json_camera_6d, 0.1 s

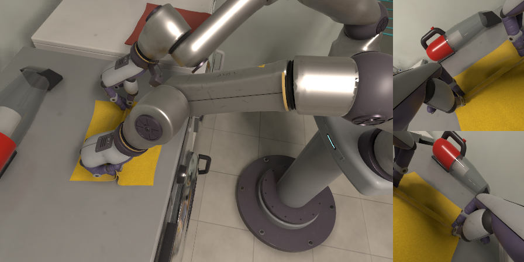R -187 -72 693, -5 56 83, -100 -2 -4, 0, tips 16 45 137, 23 57 139, 5 54 137, -11 28 71. L -188 80 592, -6 56 83, 100 3 5, 0, tips 17 -42 137, 23 -56 138, 6 -53 137, -11 -28 70. Camera 574, 5 -56 -83
{"right": {"position": [-0.187, -0.072, 0.693], "rotation": [0.006, 0.829, -0.559, -0.999, -0.021, -0.041], "gripper": 0.000, "thumb": [0.016, 0.045, 0.137], "index": [0.023, 0.057, 0.139], "middle": [0.005, 0.054, 0.137], "ring": [-0.011, 0.028, 0.071]}, "left": {"position": [-0.188, 0.080, 0.592], "rotation": [0.000, -0.830, 0.558, 0.998, 0.033, 0.049], "gripper": 0.000, "thumb": [0.017, -0.042, 0.137], "index": [0.023, -0.056, 0.138], "middle": [0.006, -0.053, 0.137], "ring": [-0.011, -0.028, 0.070]}}

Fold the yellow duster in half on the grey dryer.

{"right": {"position": [-0.156, -0.088, 0.686], "rotation": [-0.029, 0.827, -0.561, -0.999, -0.050, -0.022], "gripper": 0.001, "thumb": [0.022, 0.086, 0.115], "index": [0.021, 0.034, 0.128], "middle": [0.005, 0.036, 0.125], "ring": [-0.011, 0.028, 0.070]}, "left": {"position": [-0.162, 0.065, 0.583], "rotation": [0.035, -0.828, 0.559, 0.998, 0.062, 0.029], "gripper": 0.000, "thumb": [0.022, -0.083, 0.116], "index": [0.021, -0.031, 0.126], "middle": [0.005, -0.036, 0.126], "ring": [-0.011, -0.028, 0.070]}}
